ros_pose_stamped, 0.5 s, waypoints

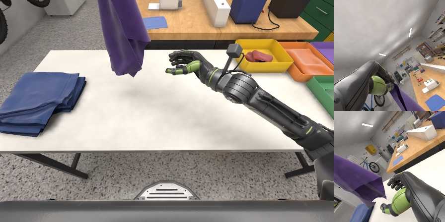R 490 -16 217, 16 97 -18, 99 -16 0, 54, tips 14 13 124, 21 82 125, 4 82 125, -13 82 121, -28 84 109. L 533 139 562, 82 -1 -57, -57 0 -82, 0, tips 13 -39 125, 21 -51 126, 3 -50 126, -13 -47 121, -28 -49 109. Base. Head 0 55. Camera 94 0 511, 57 0 -82, 0 -100 0
right_pose: {position: {x: 0.4897, y: -0.0158, z: 0.2172}, orientation: {x: -0.585, y: -0.498, z: -0.489, w: 0.413}}
right_gripper: {position: 0.0541}
right_thumb: {thumb_x: 0.0145, thumb_y: 0.0125, thumb_z: 0.1244}
right_index: {index_x: 0.0213, index_y: 0.0816, index_z: 0.1252}
right_middle: {middle_x: 0.0038, middle_y: 0.0816, middle_z: 0.1253}
right_ring: {ring_x: -0.0127, ring_y: 0.0817, ring_z: 0.1211}
right_little: {little_x: -0.0279, little_y: 0.0842, little_z: 0.1092}
left_pose: {position: {x: 0.5327, y: 0.1385, z: 0.5621}, orientation: {x: -0.625, y: 0.630, z: -0.329, w: 0.324}}
left_gripper: {position: 0.0000}
left_thumb: {thumb_x: 0.0128, thumb_y: -0.0387, thumb_z: 0.1251}
left_index: {index_x: 0.0213, index_y: -0.0511, index_z: 0.1259}
left_middle: {middle_x: 0.0033, middle_y: -0.0505, middle_z: 0.1256}
left_ring: {ring_x: -0.0126, ring_y: -0.0470, ring_z: 0.1215}
left_little: {little_x: -0.0280, little_y: -0.0492, little_z: 0.1094}
base: {forward: 0.0000, left: 0.0000, turn_left: 0.000}
head: {pan: -0.001, tilt: 0.961}

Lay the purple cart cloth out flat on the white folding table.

right_pose: {position: {x: 0.4896, y: 0.0481, z: 0.2196}, orientation: {x: -0.564, y: -0.533, z: -0.457, w: 0.435}}
right_gripper: {position: 0.0521}
right_thumb: {thumb_x: 0.0155, thumb_y: 0.0135, thumb_z: 0.1244}
right_index: {index_x: 0.0213, index_y: 0.0801, index_z: 0.1252}
right_middle: {middle_x: 0.0038, middle_y: 0.0806, middle_z: 0.1253}
right_ring: {ring_x: -0.0127, ring_y: 0.0796, ring_z: 0.1211}
right_little: {little_x: -0.0279, little_y: 0.0822, little_z: 0.1092}
left_pose: {position: {x: 0.5330, y: 0.1391, z: 0.5621}, orientation: {x: -0.625, y: 0.630, z: -0.329, w: 0.324}}
left_thumb: {thumb_x: 0.0168, thumb_y: -0.0572, thumb_z: 0.1187}
left_index: {index_x: 0.0198, index_y: -0.0399, index_z: 0.1214}
left_middle: {middle_x: 0.0040, middle_y: -0.0464, middle_z: 0.1238}
left_ring: {ring_x: -0.0125, ring_y: -0.0475, ring_z: 0.1212}
left_little: {little_x: -0.0279, little_y: -0.0500, little_z: 0.1094}
